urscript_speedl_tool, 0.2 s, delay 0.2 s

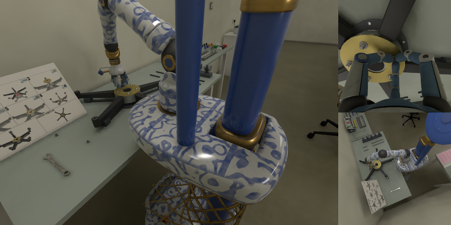R -315 444 941, 0 100 1, 2 -1 100, 8, tips 0 -12 132, 11 4 132, -9 8 132. Base. Camera 1296, -2 56 83, 100 3 0

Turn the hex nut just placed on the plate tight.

speedl(in_tool([0.000, 0.000, 0.000, 0.01, 0.02, 1.99]), a=5)
rq_move(224)
set_thumb([0.000, 0.000, 0.000])
set_index([0.000, 0.000, 0.000])
set_middle([0.000, 0.000, 0.000])
set_base([0.000, 0.000, 0.00])
